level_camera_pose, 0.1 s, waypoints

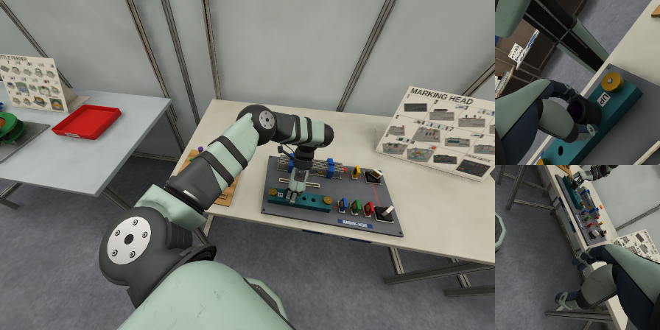R 542 471 -182, 0 100 0, -26 0 97, 51, tips 12 8 104, 20 71 105, 5 71 105, -8 34 56. L 158 589 330, 0 100 0, 26 0 97, 41, tips 13 -13 104, 20 -66 105, 5 -67 105, -8 -34 53. Base. Head 40 52. Camera 654, 0 78 62, 100 0 0
R635618204500600500474500597051t500500500i500500500m500500500r500500500 L540647333500600500526500597041t500500500i500500500m500500500r500500500 B500500500 E500500

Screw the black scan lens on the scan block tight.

R635618204500600500474500597050t500499500 L540647332500600500528500596027t501477495i499513498m500513497r500500498 B499500500 E498500
